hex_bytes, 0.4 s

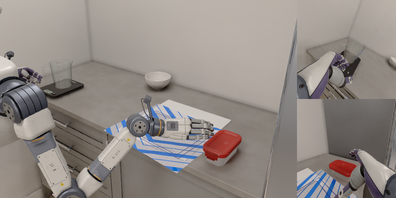R 158 594 966, 59 63 51, 81 -44 -40, 96, tips 16 -28 114, 21 122 114, 4 123 115, -12 123 111, -29 119 91. L -572 587 1473, 80 57 16, 20 0 -98, 34, tips 15 -22 124, 21 -71 126, 4 -72 125, -13 -72 122, -28 -73 109. Base. Camera 714, 0 43 90, 100 1 0

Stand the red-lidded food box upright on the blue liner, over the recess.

7EFA90A648E46DDAD3000800800800800800800800800800800800800800800800800800800800800800A4C800800800800800800800800800800800800800800800800800800
